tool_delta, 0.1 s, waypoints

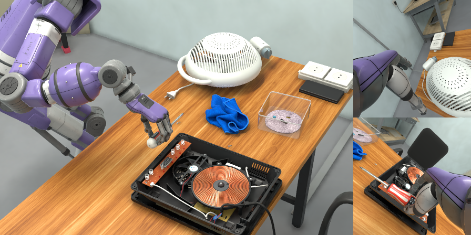R -88 988 1158, 8 99 -8, 89 -11 -43, 26, tips 16 24 125, 21 65 126, 4 65 125, -12 62 122. L 78 816 1734, 0 100 0, -98 0 -19, 96, tips 15 12 123, 21 -106 124, 4 -106 125, -13 -107 122. Camera 1115, -2 62 78, 100 4 0

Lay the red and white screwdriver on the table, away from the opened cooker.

R536434500504501496485t499515497i500490497m500497499r500496499 L500500500
